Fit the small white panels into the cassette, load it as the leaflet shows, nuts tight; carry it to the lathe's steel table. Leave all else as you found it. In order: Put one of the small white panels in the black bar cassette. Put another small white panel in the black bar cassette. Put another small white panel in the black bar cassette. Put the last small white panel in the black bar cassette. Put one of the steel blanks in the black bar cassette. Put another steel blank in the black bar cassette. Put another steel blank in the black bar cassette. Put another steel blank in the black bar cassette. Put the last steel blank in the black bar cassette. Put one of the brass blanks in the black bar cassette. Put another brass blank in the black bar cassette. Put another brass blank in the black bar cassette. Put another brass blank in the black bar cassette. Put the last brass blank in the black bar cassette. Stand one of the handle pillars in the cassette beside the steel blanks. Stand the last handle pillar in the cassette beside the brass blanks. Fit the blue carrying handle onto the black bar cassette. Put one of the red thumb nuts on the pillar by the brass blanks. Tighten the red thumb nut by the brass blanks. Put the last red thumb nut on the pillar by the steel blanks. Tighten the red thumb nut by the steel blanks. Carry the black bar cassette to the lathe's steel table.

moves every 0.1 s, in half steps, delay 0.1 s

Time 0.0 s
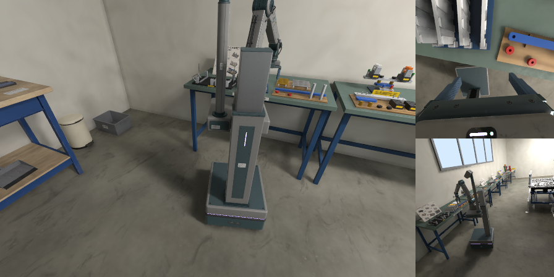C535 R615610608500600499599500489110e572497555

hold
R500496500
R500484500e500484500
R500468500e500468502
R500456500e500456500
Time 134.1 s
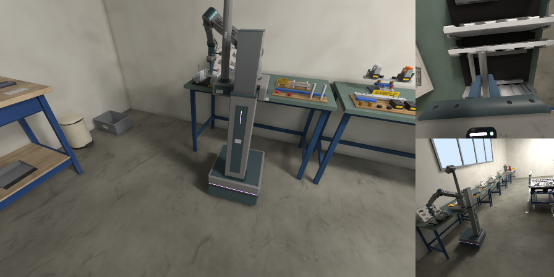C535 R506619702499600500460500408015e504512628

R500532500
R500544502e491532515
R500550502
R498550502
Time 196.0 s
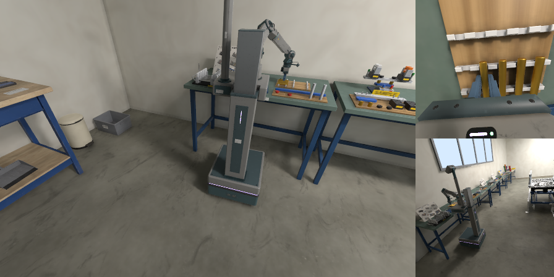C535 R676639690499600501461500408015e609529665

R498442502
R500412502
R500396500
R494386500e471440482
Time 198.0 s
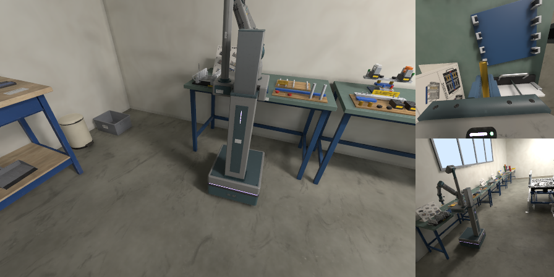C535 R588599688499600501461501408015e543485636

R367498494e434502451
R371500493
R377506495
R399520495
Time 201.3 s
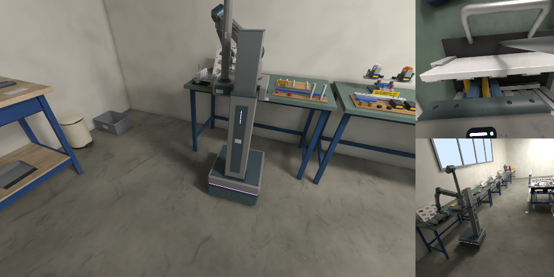C535 R542637687498600501461500408029e518507641

hold
R500484500
R500460500
R500430502
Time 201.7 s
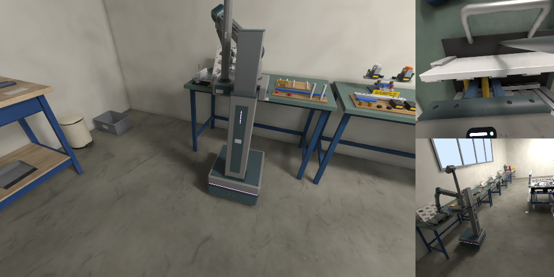C535 R542636687498600501461500408027e518506640

R498406502
R500394500
R508394497
R530402498
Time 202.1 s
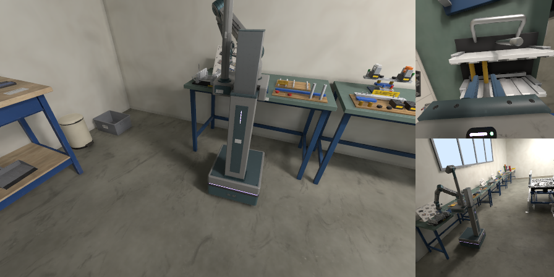C535 R542618687498600501461500408027e520495630

R558412500e534456467
R588436500
R614464496
R628486497
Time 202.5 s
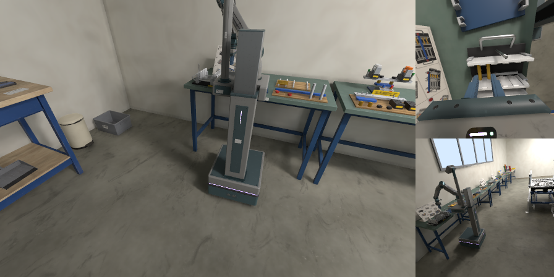C535 R553600687498600501461500408027e527485623

R630498496
R628500497
R628500495500500498500e555504542
R630498492e555508542
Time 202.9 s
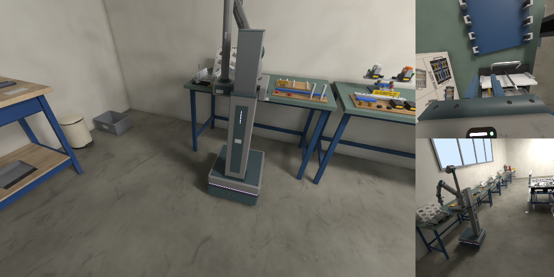C535 R580598686498600501461500408027e541483631

R628498495
R626498497
R630498500
R632498500
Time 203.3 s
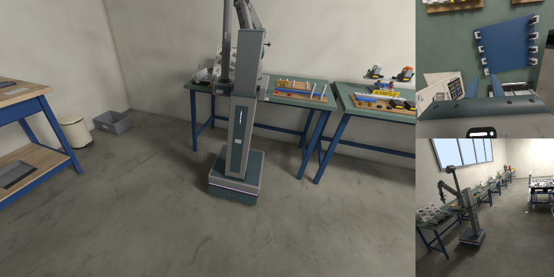C535 R607598685498600501461500408027e554485640

R630496498
R630498492e575528537
R630500488e579532534
R628504489e584536530
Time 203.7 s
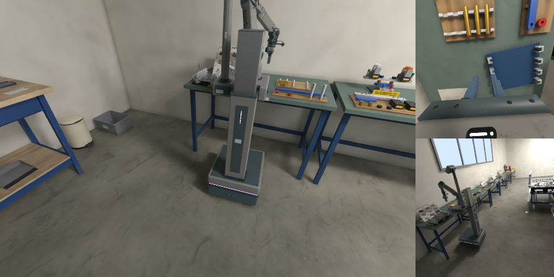C535 R634597684498600500461500408027e571490648

R626504495e586538526
R614512498
R592526497
R566542497
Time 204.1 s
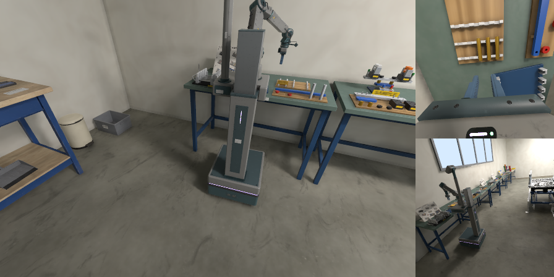C535 R660599682498600500461500408027e589498654

R544552497
R526560498
R514562499
R506566498
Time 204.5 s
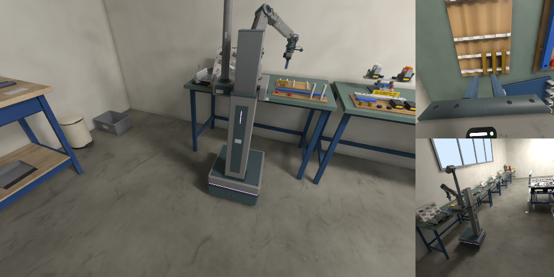C535 R671609681498600500461500408027e600507657

R500566498
R498564498e509536517
R500556500
R500540500
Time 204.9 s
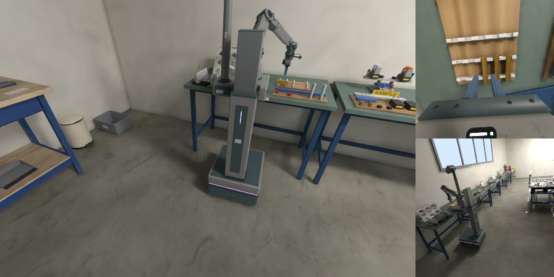C535 R672623681499600500461500408027e603514661

R502518500
hold
R500500500
hold
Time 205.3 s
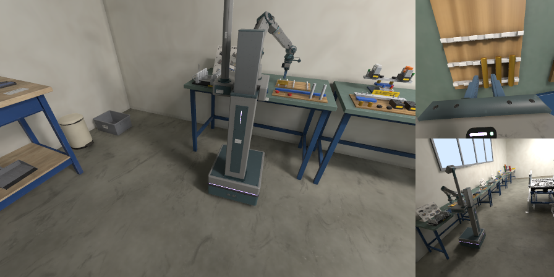C535 R672628681499600501461500408027e605517662

hold
hold
R500514500
R498528502
R498538502
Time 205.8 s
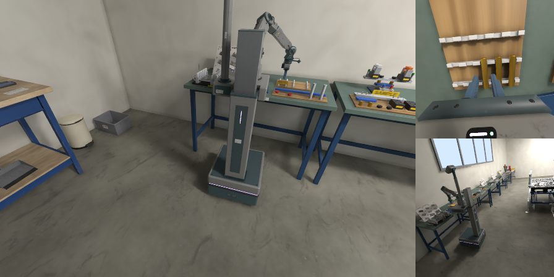C535 R672631681499600500461500408027e605518662

R498538504
R500534502
R500528502
R500518500
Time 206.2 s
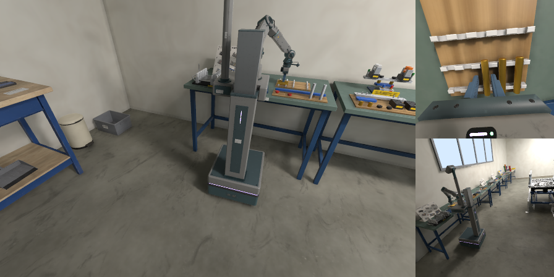C535 R672638682499600500461500408027e607523663

hold
hold
hold
R500500500500500500473
hold
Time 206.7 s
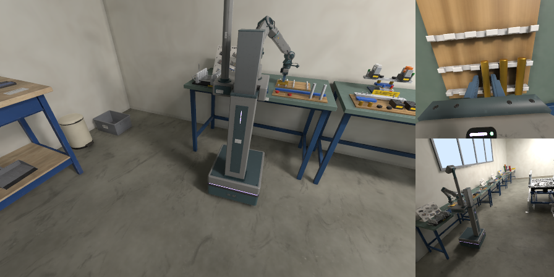C535 R672640682499600501461500408027e608524664

hold
R500498500
hold
hold
hold
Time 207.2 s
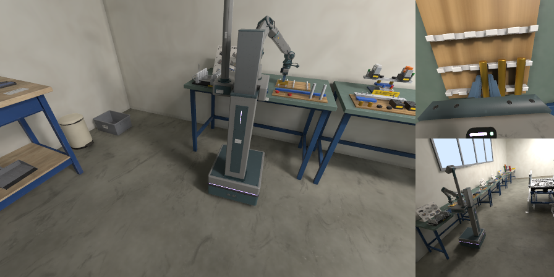C535 R672640681499600500461500408015e608524664

R500472500
R498442498
R498412496
R496398494e467442482
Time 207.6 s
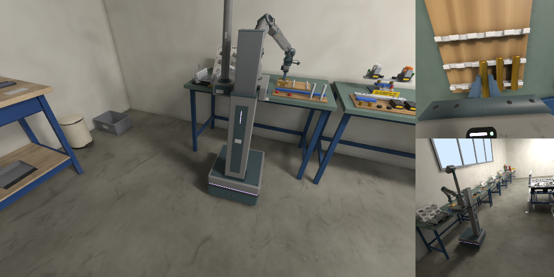C535 R671632681499600501461500408015e606520663

R490388495
R476388496
R452398498
R422416500
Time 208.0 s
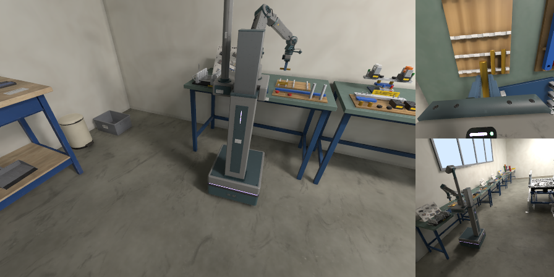C535 R668609680499600501461500408015e598507658

R392444498
R373470493e401446469
R367492494
R363502496
